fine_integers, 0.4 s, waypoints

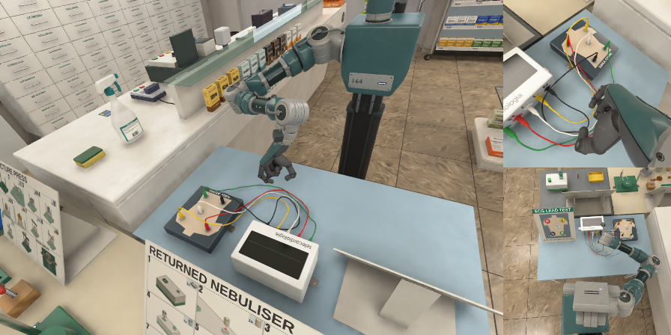R 494 -133 132, 15 42 -90, 24 -89 -38, 24, tips 17 20 107, 16 74 108, 6 43 74, -10 40 66, -21 39 60. Base. Camera 965 116 669, -61 -45 -66, -51 85 -12
49367,-13336,13248,-26988,-2848,-2750,2424,1671,1958,10684,1648,7424,10801,649,4341,7391,-986,4021,6609,-2094,3903,5958,0,0,0

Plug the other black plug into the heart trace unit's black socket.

43325,-12621,16355,-27669,-5863,-2598,3513,1539,1041,11434,1514,8351,11559,648,4342,7402,-988,4025,6545,-2160,3887,5953,-36,0,0
